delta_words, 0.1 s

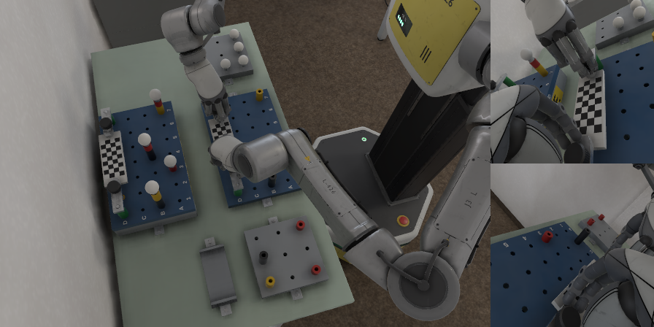R -81 864 614, -2 100 0, 53 1 -85, 37, tips 14 25 134, 26 78 136, 6 77 135, -11 44 71. L -32 862 439, 1 100 0, 70 -1 -72, 37, tips 14 -24 134, 25 -78 136, 7 -77 135, -11 -44 71. Base. Camera 946, 0 89 46, 100 0 0

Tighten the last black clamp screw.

R up 1 near 2 tipaway 1 ccw 26 tipright 1 close 21t501517496i499492498m500493498r500500498 L away 2 ccw 25 close 9t501496500i500506500m500505500r500500500 B500500500
